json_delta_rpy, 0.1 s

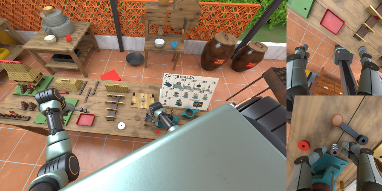R 366 -242 794, 0 0 -100, 100 -1 0, 36, tips 0 -27 145, 12 26 146, -12 26 147. L 545 237 1011, 0 0 -100, 0 -100 0, 126, tips 0 75 145, 12 -74 147, -12 -74 147. Base. Head -26 57. Camera 116 -30 1680, 48 -24 -84, -44 -90 0

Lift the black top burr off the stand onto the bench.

{"right": {"position": {"x": 0.4, "y": 0.5, "z": 17.2}, "grip": 0.29}}
